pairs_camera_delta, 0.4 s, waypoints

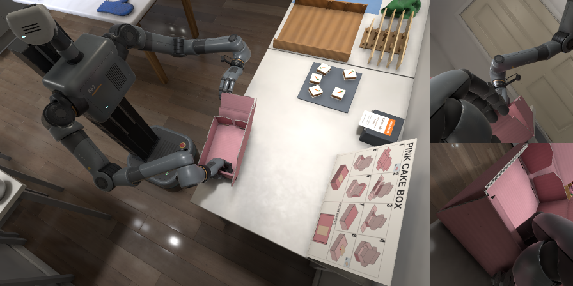R 34 137 990, 50 56 66, 38 -83 41, 4, tips 14 41 122, 25 60 123, 6 61 123, -14 60 121. L 47 -219 1083, -14 92 38, 34 -31 89, 42, tips 17 -18 124, 26 -75 125, 6 -76 124, -15 -76 121. Base. Camera 1768, -17 -43 -89

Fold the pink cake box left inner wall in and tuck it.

R: position x=+0 y=+1 z=+0 rotation rx=-0.2 ry=-0.1 rz=+0.2 grip=-4 thumb thumb_x=+4 thumb_y=+22 thumb_z=-10 index index_x=-1 index_y=-12 index_z=-4 middle middle_x=+0 middle_y=-3 middle_z=-1 ring ring_x=+0 ring_y=-3 ring_z=-1 | L: position x=+9 y=-17 z=+15 rotation rx=+0.8 ry=+0.1 rz=-0.2 grip=+1 thumb thumb_x=+0 thumb_y=+0 thumb_z=+0 index index_x=+0 index_y=+0 index_z=+0 middle middle_x=+0 middle_y=+0 middle_z=+0 ring ring_x=+0 ring_y=+0 ring_z=+0 | base forward=+0 left=+0 turn_left=+0.0
